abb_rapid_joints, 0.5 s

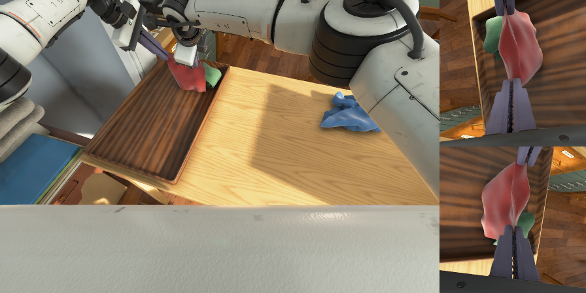R joints 94 -12 -104 45 -107 62 -11, 684 88 148, 58 5 -81, 80 -26 55, 3. L joints 86 22 -80 31 -75 67 -109, 731 203 142, 34 -43 -84, -84 27 -48, 4. Torso joints 351. Base. Head 0 60. Camera 137 0 503, 50 0 -87, 0 -100 0
T_ROB_R: MoveAbsJ [94.3,-11.6,-104.2,45.1,-106.7,61.5,-10.9], vmax, fine, tool0;
T_ROB_R: g_MoveTo 2.9;
T_ROB_L: MoveAbsJ [85.7,22.0,-80.0,30.9,-75.2,67.3,-108.7], vmax, fine, tool0;
T_ROB_L: g_MoveTo 3.5;
Set_torso [351.5];
Set_base [0.0,0.0,0.0];
Set_head [0.1,59.9];

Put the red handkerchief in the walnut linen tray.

T_ROB_R: MoveAbsJ [94.2,-9.7,-107.0,53.9,-111.0,61.1,-2.0], vmax, fine, tool0;
T_ROB_R: g_MoveTo 0.0;
T_ROB_L: MoveAbsJ [84.1,25.1,-81.1,36.6,-76.0,67.2,-105.4], vmax, fine, tool0;
T_ROB_L: g_MoveTo 0.0;
Set_base [0.0,-0.1,0.0];
